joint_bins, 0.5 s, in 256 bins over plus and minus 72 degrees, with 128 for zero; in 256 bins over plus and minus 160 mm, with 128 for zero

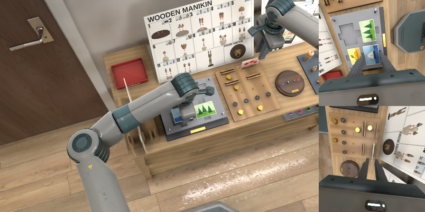R joints 89 39 -97 65 94 -83 -63, 736 -367 102, -3 1 -100, 100 -2 -3, 22. L joints 76 15 -84 94 76 -93 -13, 596 -6 80, 3 -1 -100, -100 1 -3, 55. Torso joints 667. Base. Camera 218 136 1233, 35 -5 -94, -28 -96 -5

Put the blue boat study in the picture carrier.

128 128 128 129 127 128 128 44 128 128 128 127 129 127 127 94 128 128 128 128
